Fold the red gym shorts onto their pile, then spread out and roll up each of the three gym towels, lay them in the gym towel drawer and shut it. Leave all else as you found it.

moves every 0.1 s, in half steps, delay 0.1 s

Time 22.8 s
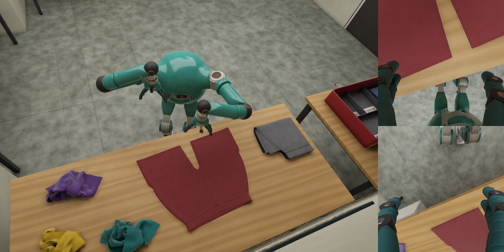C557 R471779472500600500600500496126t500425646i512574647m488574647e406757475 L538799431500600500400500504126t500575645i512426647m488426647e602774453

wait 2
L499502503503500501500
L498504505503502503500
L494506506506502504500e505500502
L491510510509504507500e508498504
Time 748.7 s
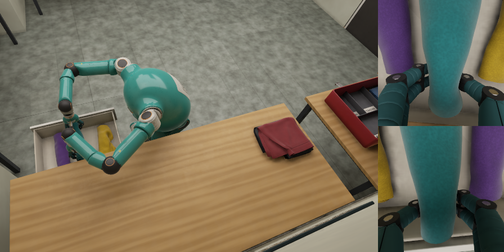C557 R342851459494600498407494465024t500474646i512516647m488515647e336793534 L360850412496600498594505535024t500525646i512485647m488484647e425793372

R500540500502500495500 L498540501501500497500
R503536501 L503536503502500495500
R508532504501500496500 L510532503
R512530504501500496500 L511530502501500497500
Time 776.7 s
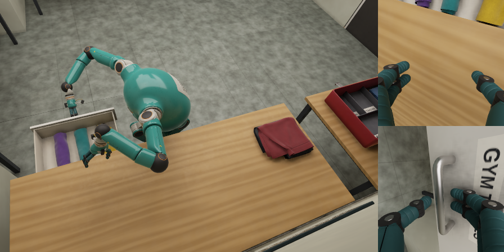C557 R333866485527565428523424440029t500476645i512523646m488523646e349805591 L403804384471594480577535553099t500559646i512442647m488442647e486768366

hold
Rt500505500i500495500m500495500
hold
Rt500505500i500495500
Rt500505500i500495500m500495500
Rt500505500i500495500m500495500
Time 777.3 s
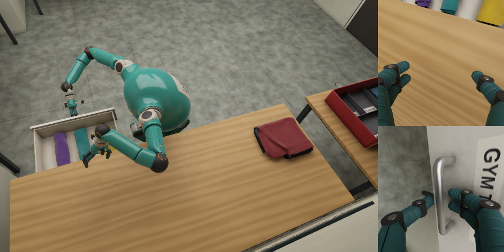C557 R333866485527565428523424439021t500481645i512519647m488519646e349805591 L403804384471594480577535553099t500559646i512442647m488442647e486768366

Rt500505500i500495500
Rt500505500i500495500m500495500
Rt500505500i500495500m500495500
Rt500505500i500495500m500495500
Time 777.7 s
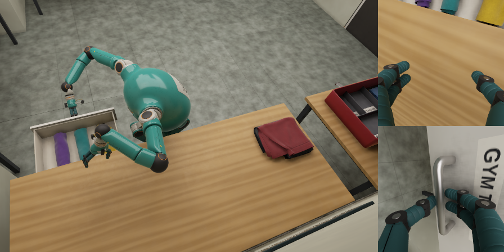C557 R333866485527565428523424439010t500487645i512513647m488514646e349805591 L403804384471594480577535553099t500559646i512442647m488442647e486768366

Rt500505500i500495500m500495500
Rt500503500i500495500m500495500
R500500500t500499500i500495500m500495500
Rt500503498i500499499m500499499
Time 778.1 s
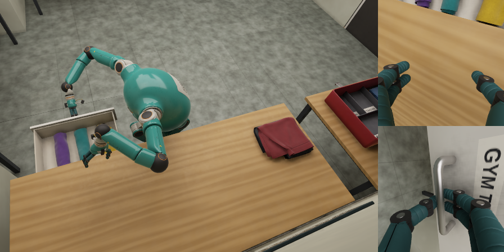C557 R333866485527565429523424439000t500491646i512508647m488508647e349805591 L403804384471594480577535553099t500559646i512442647m488442647e486768366

Rt500510495i500495497m500495497
Rt500518491i500490494m500490494
Rt500521489i500486493m500486493
Rt500518490
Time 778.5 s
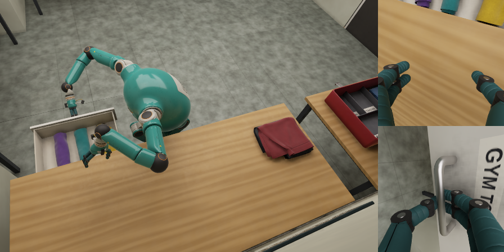C557 R333866485527565429523424439000t500494644i512504645m488505645e349805591 L403804384471594480577535553099t500559646i512442647m488442647e486768366

hold
Rt500517491
R501494497t500517490
R504494488
R506494481
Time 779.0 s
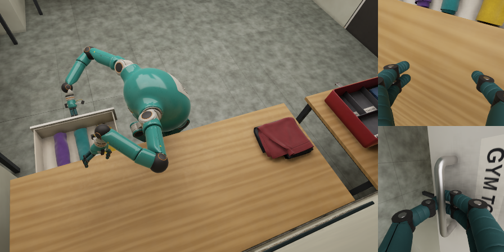C557 R333867485527565429523424439000t500495644i512502644m488503644e349805591 L403804384471594480577535553099t500559646i512442647m488442647e486768366

R508494476t500518490
R511494473
R512494468
R513494466
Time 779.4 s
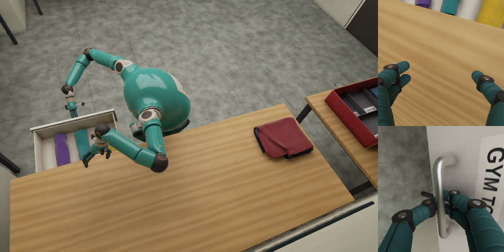C557 R335867481527565429522424439000t500495644i512501644m488501644e348807589 L403804384471594480577535553099t500559646i512442647m488442647e486768366

R513494466
R513494466
R513494466
R513494466
